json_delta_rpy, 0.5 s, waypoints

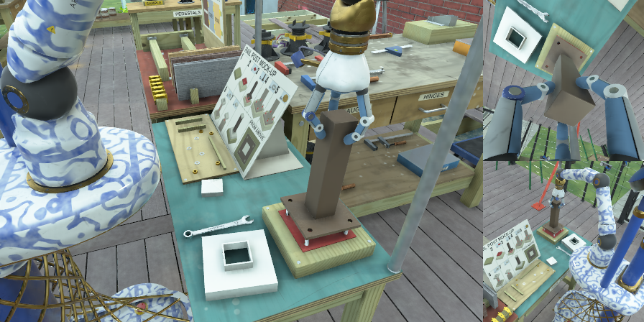R 547 -159 1044, -1 0 -100, 100 0 -1, 43, tips 0 -23 144, 29 14 145, -30 14 146. Base. Camera 224 -611 1349, 25 78 -57, 95 -31 -2

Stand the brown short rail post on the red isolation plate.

{"arm": {"position": {"x": -0.5, "y": 1.5, "z": -10.3}, "rotation": {"roll": 0.0, "pitch": -0.1, "yaw": 0.0}, "grip": 0.19, "thumb": {"thumb_x": 0.0, "thumb_y": 12.0, "thumb_z": -5.2}, "index": {"index_x": -47.0, "index_y": -11.0, "index_z": -30.0}, "middle": {"middle_x": 47.9, "middle_y": -11.3, "middle_z": -29.0}}, "base": {"forward": 0.0, "left": 0.1, "turn_left": 0.0}}
